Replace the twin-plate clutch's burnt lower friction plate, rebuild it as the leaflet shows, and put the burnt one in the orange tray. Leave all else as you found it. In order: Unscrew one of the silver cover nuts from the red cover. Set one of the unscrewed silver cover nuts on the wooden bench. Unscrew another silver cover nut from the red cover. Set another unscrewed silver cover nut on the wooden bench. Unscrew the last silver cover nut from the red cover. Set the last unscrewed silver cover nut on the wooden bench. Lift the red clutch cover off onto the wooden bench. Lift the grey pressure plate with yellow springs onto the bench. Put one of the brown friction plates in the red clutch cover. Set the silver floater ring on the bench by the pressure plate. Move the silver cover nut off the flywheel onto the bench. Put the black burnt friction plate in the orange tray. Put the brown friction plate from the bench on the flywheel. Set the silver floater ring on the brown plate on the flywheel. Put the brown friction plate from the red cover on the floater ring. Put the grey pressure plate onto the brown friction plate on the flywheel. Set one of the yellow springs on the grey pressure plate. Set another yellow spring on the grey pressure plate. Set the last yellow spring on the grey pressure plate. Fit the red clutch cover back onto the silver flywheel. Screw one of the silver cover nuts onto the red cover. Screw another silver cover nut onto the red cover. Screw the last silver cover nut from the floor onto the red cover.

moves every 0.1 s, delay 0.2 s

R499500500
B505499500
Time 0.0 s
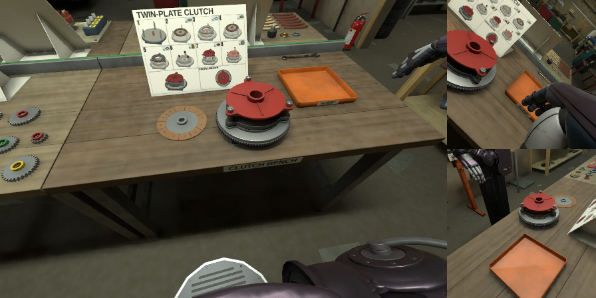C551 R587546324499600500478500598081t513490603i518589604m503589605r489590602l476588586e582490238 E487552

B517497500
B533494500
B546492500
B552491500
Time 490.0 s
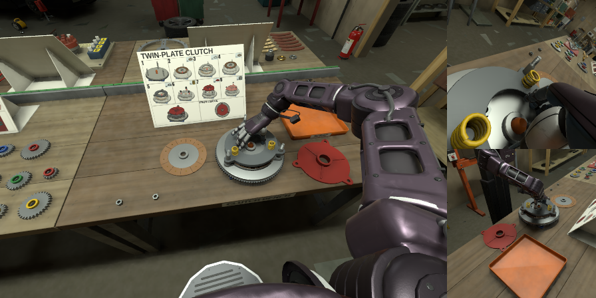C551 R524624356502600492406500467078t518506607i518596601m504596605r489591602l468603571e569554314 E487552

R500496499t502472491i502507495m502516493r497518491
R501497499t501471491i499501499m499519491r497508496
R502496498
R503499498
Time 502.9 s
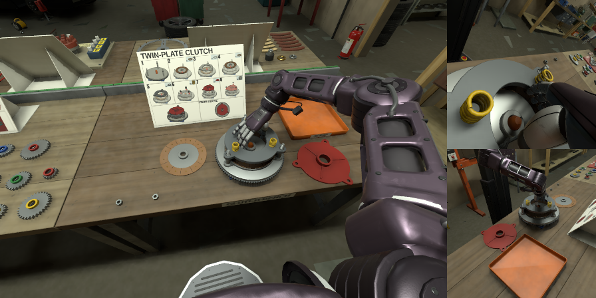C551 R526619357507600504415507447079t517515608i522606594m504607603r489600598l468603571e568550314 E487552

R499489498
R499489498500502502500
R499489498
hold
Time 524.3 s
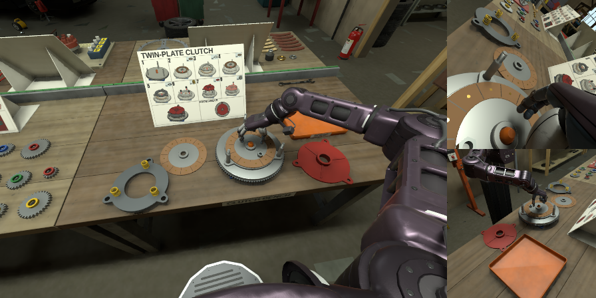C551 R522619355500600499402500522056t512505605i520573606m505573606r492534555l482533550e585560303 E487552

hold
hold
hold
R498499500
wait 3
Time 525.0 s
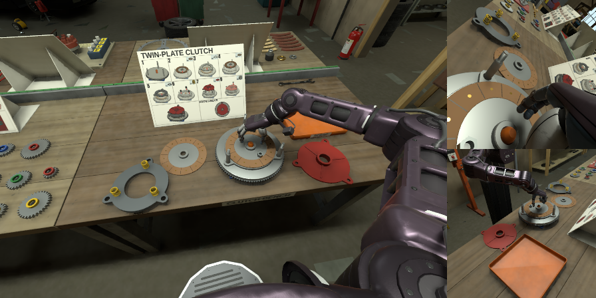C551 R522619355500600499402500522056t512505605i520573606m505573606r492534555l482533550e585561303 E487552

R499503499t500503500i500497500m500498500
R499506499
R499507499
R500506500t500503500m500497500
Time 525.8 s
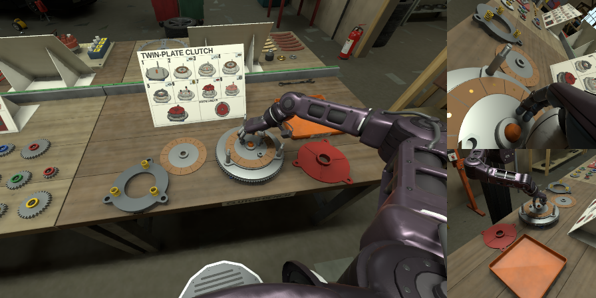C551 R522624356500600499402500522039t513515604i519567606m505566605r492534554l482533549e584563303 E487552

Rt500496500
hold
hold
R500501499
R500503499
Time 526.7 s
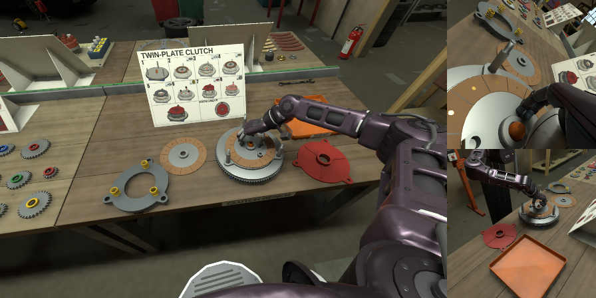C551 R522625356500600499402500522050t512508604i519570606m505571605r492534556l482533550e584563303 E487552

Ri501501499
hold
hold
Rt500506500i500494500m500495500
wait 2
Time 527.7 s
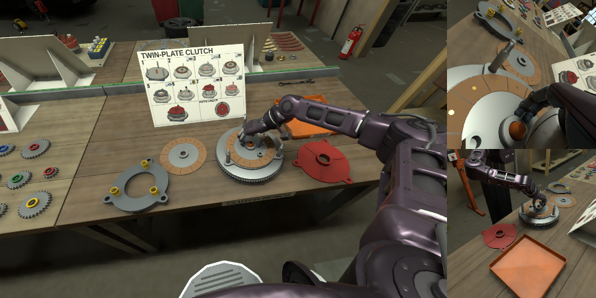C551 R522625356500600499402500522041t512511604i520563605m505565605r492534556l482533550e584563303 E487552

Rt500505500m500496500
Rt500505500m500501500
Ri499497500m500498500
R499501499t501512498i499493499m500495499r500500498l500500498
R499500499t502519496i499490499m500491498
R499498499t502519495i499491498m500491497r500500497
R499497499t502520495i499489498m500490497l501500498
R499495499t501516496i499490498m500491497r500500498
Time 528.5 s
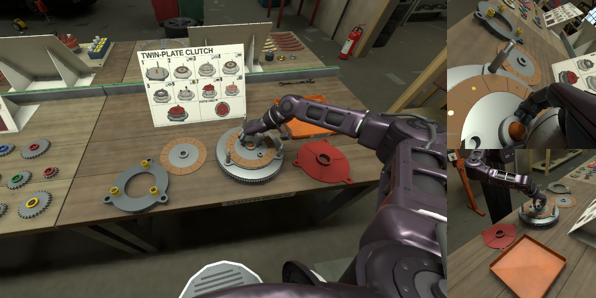C551 R522625356500600499402500522033t513516604i520562605m505561605r492534554l482533549e584563303 E487552

R499494499t501518496i499489498m500490497r500500498l501501498
R499493499t501519495r500500498l500500498
R500494498r500500498l500500498
R500494498t502520495r500500498l500500498
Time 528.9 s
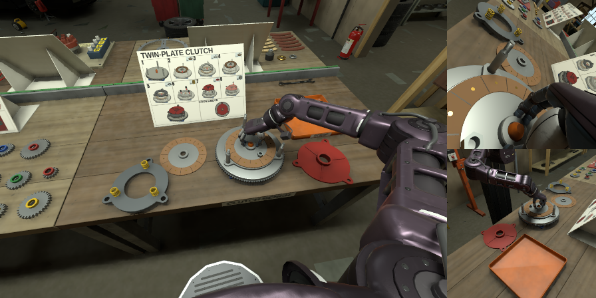C551 R522624355500600499402500522033t513516604i520562605m505560605r492534552l483533547e584563303 E487552

R500494498
hold
Rr500501499l500501499
hold
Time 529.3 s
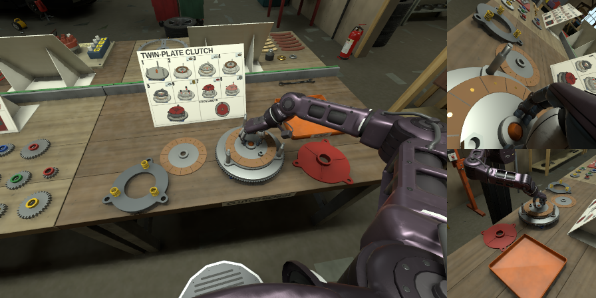C551 R522623355500600499402500522033t512516604i520562605m505561605r492534549l482533544e585562302 E487552

hold
R499495499r499501499l500501499
R499493499
R500492499
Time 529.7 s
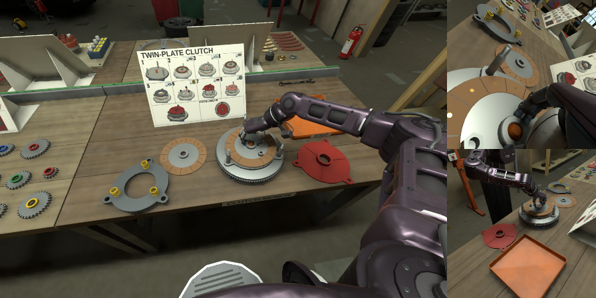C551 R522623355500600499402500522032t512516604i520562605m505561605r492534548l482534543e585562302 E487552

R500492498
R500493498r500501499
R500495498500500500500t501513497i499491498m499491498
R499495499t500506499i500494499m500494499
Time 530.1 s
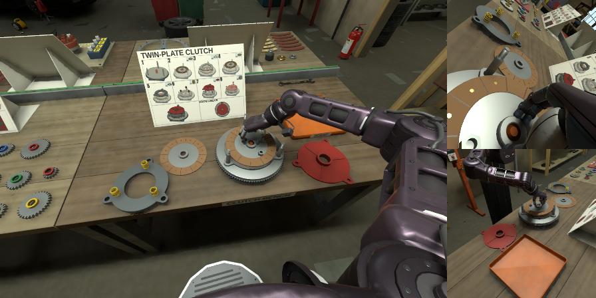C551 R522620356500600499402500522012t514530601i519554604m505554603r491535547l482535543e585561302 E487552

R499494499t498491505i501502502m500501503r500498509l501498508
R499494499t498491505i501502503m500501503
R499494499t499495504i501500502m500500503r500499507
Rt500503501i500496501m500496501
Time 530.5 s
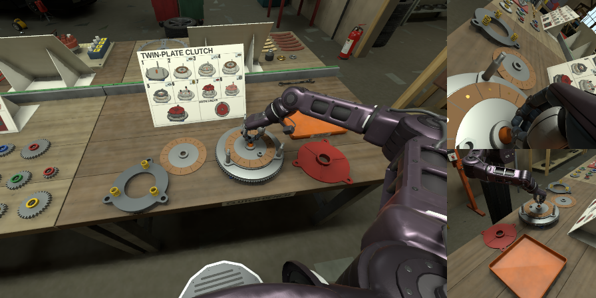C551 R522618356500600499402500522001t514536601i519549603m505549603r491535549l482534544e585561302 E487552

Rt500506500i500494500m500495500
Rt500506500i500493500m500494500
Rt500503499i500496499m500498499
Rt501510496i498493497m500495497r500500498l500500499
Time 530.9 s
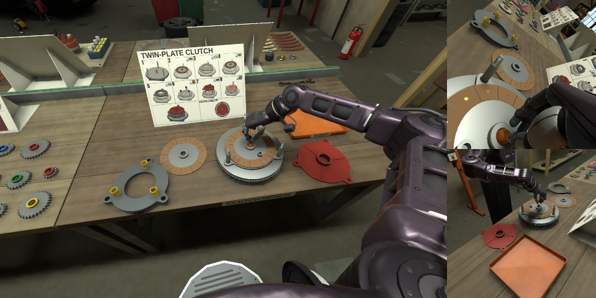C551 R522617356500600499402500522001t513533605i520547606m505546606r491534556l483533550e585560302 E487552

R501500496500497500500t501507497i499497498m500498498r500500499
R505501491500492500500t500497500i500506500m500506501
R508501487500488500500t501486501i501515501m500514501r500500501
R509501485500486500500t500482501i501517500m500516501l500500501
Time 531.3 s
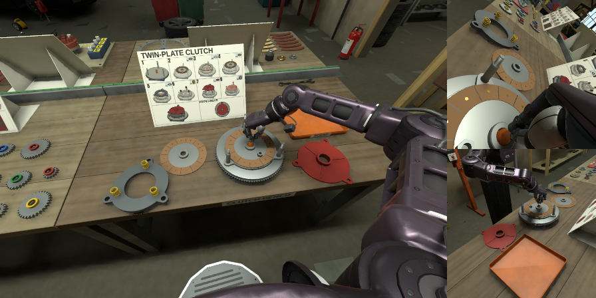C551 R522617355500600499402500520000t512536604i519541605m505543604r491534555l482533550e586560302 E487552

R510502484500486500500
R509502484500486500500i500507499e505498495
R507503487500489500500
R505505492
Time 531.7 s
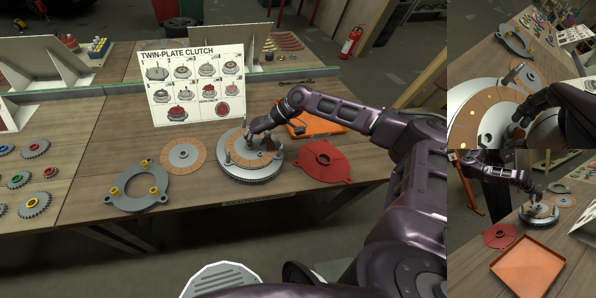C551 R526618349499600499400499500027t512519605i520559606m505560605r491534555l482533550e588561299 E487552

R503507495
R502507496
R501505497
R500502498
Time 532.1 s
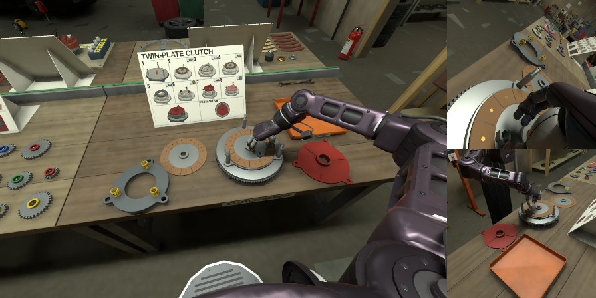C551 R529621346499600499400499492030t512518605i520561605m505561606r491534556l482533550e589562298 E487552

hold
hold
R499502499
R498504499
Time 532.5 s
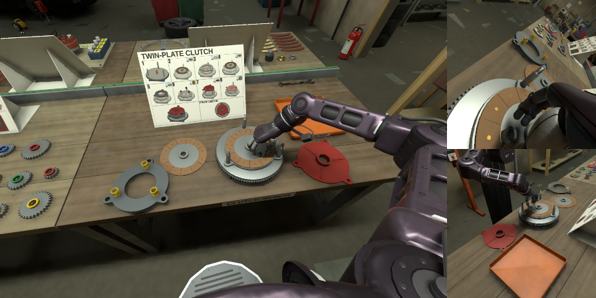C551 R529622345500600499400500492030t512518605i520561605m505561606r491534556l482533550e589562298 E487552

R498505499
R499505499
R500505499
R499505499
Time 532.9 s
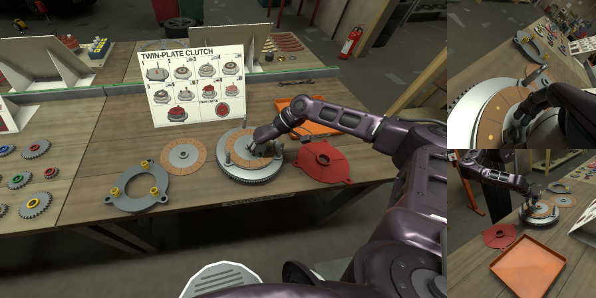C551 R529624345500600499400500492030t512518605i520561605m505561606r491534556l482533550e589563298 E487552

hold
hold
hold
Rt500507500i500490501m500494500
hold
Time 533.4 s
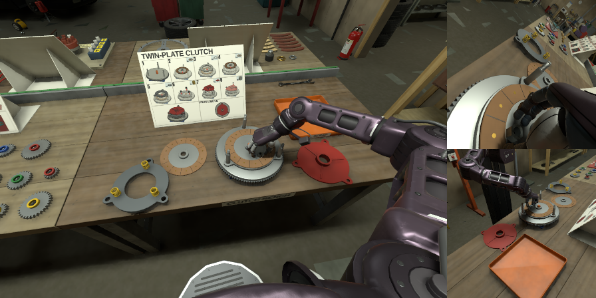C551 R529625345500600499400500492030t512518605i520561605m505561606r491534556l482533550e589563298 E487552

Ri500494500m500494500
Rt500506499i500496499m500494499
Rt500502499i500497499m500499499
Rt501506498i499494499m500498499r500500499l500500499
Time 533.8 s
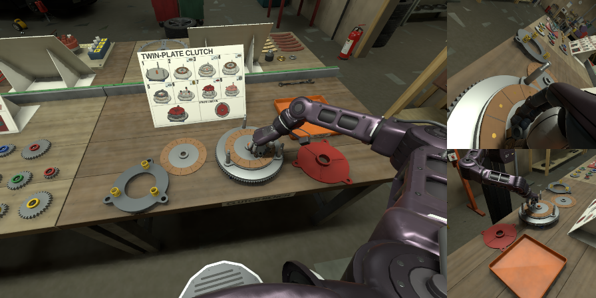C551 R529625345500600499400500492017t512523605i520552606m505554606r491534556l482533550e589563298 E487552

Rt501509498i499493499m500497499r500500497l500500498
Rt501507498i499495498m500498499
Rt501504499i499496499m500500499l500500498
Rt501505499r500500498l500500498
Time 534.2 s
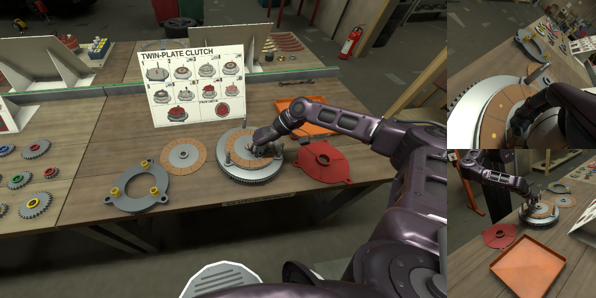C551 R529625345500600499400500492013t512526604i520550606m505552605r491534553l482533549e589563298 E487552

Rm500498499r500500498
Rr500500498l500500498
Rm500497500r500501498
hold
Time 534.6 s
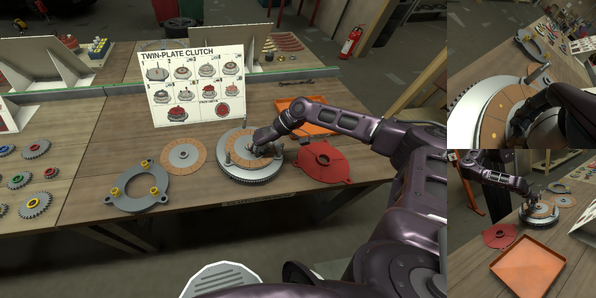C551 R529625345500600499400500492012t512526604i520549606m505552604r491534551l482533547e589563298 E487552

hold
R499496499t500505499i500497499l500501499
R499491497
R497489490
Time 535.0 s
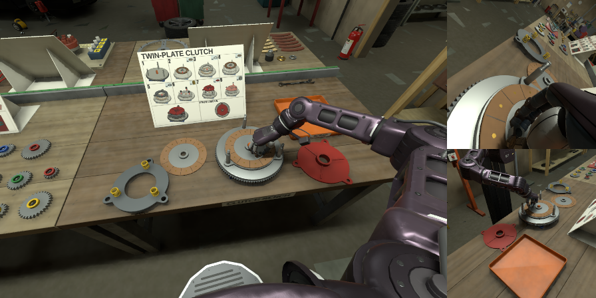C551 R529625345500600499400500492012t512526604i520548606m505552605r492535550l482534545e589563298 E487552

R495491482
R494497476
R494501473
R494504473
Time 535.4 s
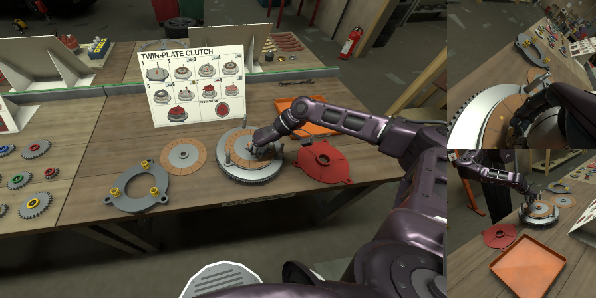C551 R527622341500600499400500492011t512526604i520548605m505552605r492535550l482534545e591562296 E487552

R493506475
R494511479
R495515484
R497513490
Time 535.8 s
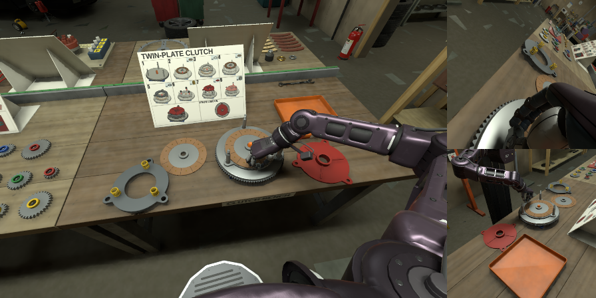C551 R525625330500600499400500492011t512526604i520548605m505552605r492535550l482534545e595562292 E487552

R498508496
R499504499
R499503499
R499502499t501506499i499497499m500496499
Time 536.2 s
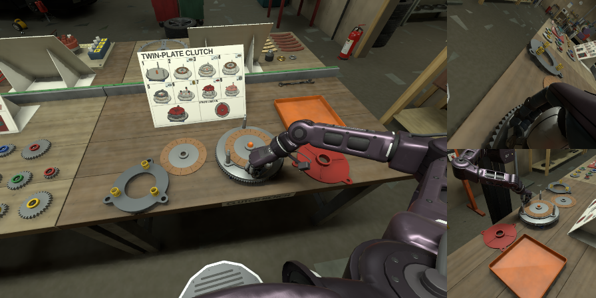C551 R524629327500600499400500492011t512526604i520548605m505552605r492535550l482534545e595563291 E487552

hold
hold
hold
Rt500504499m500498499
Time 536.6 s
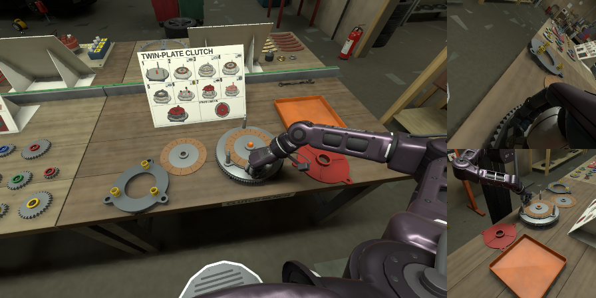C551 R524629327500600499400499492011t513526605i520548605m505552605r492535550l482534545e595563291 E487552

Rt500501500i500499500m500499500
Rt500499500i500501500m500501500
Rt500497500i500503500m500503500
Rt500495500i500506500m500505500
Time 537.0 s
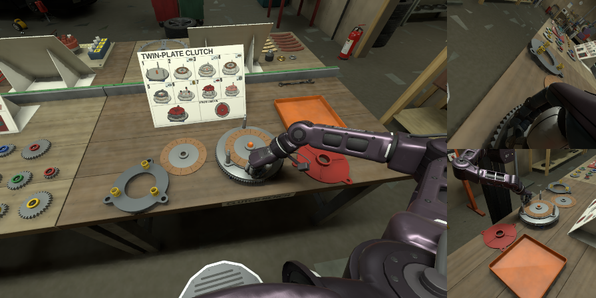C551 R524629327500600499400500492012t512525605i520548606m505552605r492535550l482534545e595563291 E487552

Rt500493500i500511500m500508500r500500502l500500501
Rt500496500i500509500m500505500
Rl501498503
Rr500500502
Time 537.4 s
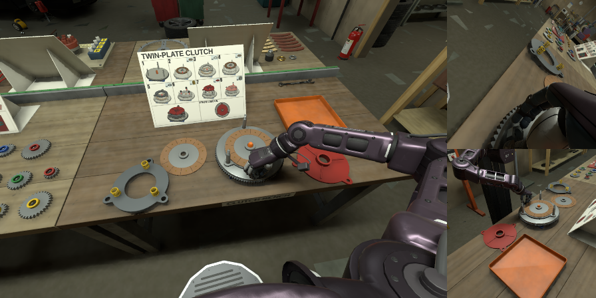C551 R524629327500600499400500492027t512519605i520558605m506559605r492535551l482534546e595563291 E487552

Rl500499503
Rr500500502
Rr500500502l500500501
Rl500500501
hold
Rr500499501
hold
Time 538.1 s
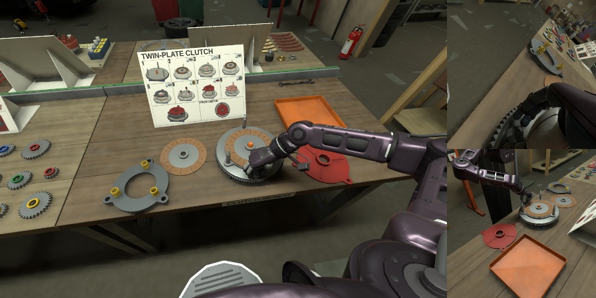C551 R524629327500600499400500492028t512519605i520560605m506560605r492534555l482533550e595563291 E487552

hold
R499496500
R499492500
R499488499
R499487499
R500491499
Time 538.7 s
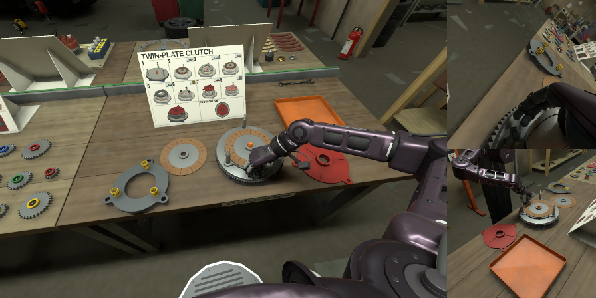C551 R524627327500600499400500492028t512519605i520560605m506560605r492534555l482533550e595563291 E487552

hold
R499499499
Re500496502
hold
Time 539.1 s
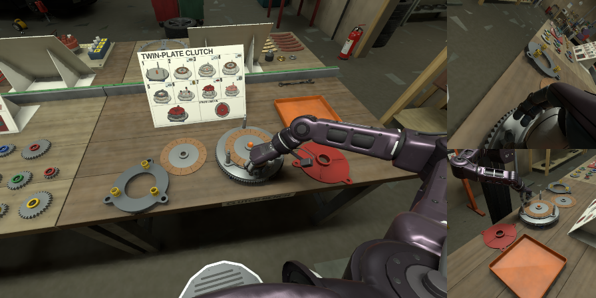C551 R524624327500600499400500492028t512519605i520560605m506560605r492534555l482533550e595562291 E487552

hold
hold
R498489507t500489500i500511500m500511500
R498480515
